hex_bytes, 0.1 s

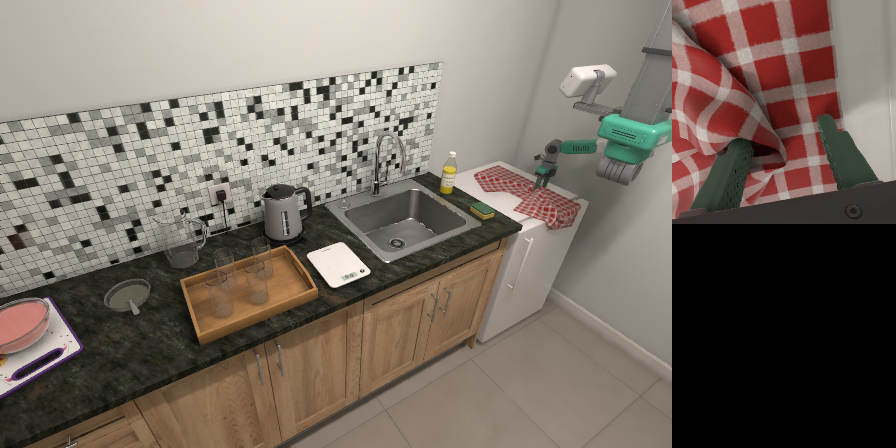R 1111 964 1761, 0 100 0, 88 0 47, 54. Base. Camera 1837, 0 57 82, 100 1 0

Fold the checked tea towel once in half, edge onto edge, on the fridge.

7FF80175A80080080082C800800800
